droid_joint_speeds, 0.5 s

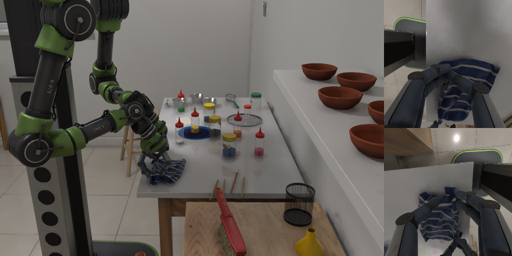R joints -46 -31 129 -27 -69 -132, 276 -80 48, 0 3 -100, -100 -4 0, 30, tips 0 -24 146, 12 23 147, -12 23 147. L joints -54 -31 127 -35 -75 -119, 259 79 32, 0 0 -100, 100 8 0, 0, tips 0 2 141, 12 -3 143, -12 -5 144. Torso joints 618. Base. Camera 507 -1347 728, -7 93 -37, 100 7 -1

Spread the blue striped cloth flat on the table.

[0.29, 0.14, 0.05, 0.16, -0.08, -0.34, 0.64, 0.000, -0.013, 0.000, 0.000, 0.012, 0.000, 0.000, 0.014, 0.000, 0.00, 0.00, 0.00, 0.00, 0.00, 0.00, 1.00, 0.000, 0.000, 0.000, 0.000, 0.000, 0.000, 0.000, 0.000, 0.000, 0.000, 0.000, 0.000, 0.000]
